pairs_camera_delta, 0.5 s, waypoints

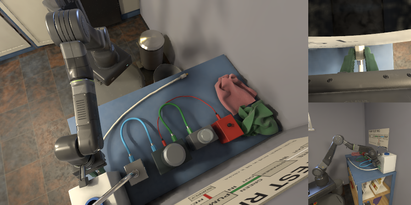R -223 295 674, 18 68 71, -90 40 -16, 20. Base. Camera 785, 0 -37 -93

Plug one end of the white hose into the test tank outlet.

position x=+1 y=-2 z=+2 rotation rx=+0.6 ry=-0.1 rz=+0.0 grip=+20 | base forward=+0 left=+0 turn_left=+0.0
